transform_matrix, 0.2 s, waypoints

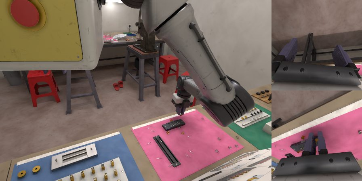R 285 -512 48, 0 0 -100, 9 -100 0, 10. L 538 187 182, 0 0 -100, 0 -100 0, 94. Base. Camera -339 -189 554, 86 -11 -51, -10 -99 3
right matrix: 0.996 0.091 -0.001 0.285 0.091 -0.996 0.002 -0.512 -0.001 -0.002 -1.000 0.048; gripper: 0.010
left matrix: 1.000 0.000 0.000 0.538 0.000 -1.000 -0.001 0.187 0.000 0.001 -1.000 0.182; gripper: 0.094
base: 0.000 0.000 0.000

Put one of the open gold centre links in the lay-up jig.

right matrix: 0.981 0.195 -0.001 0.261 0.195 -0.981 0.002 -0.490 -0.001 -0.002 -1.000 0.053; gripper: 0.007
left matrix: 1.000 0.000 0.000 0.537 0.000 -1.000 0.000 0.187 0.000 0.000 -1.000 0.182
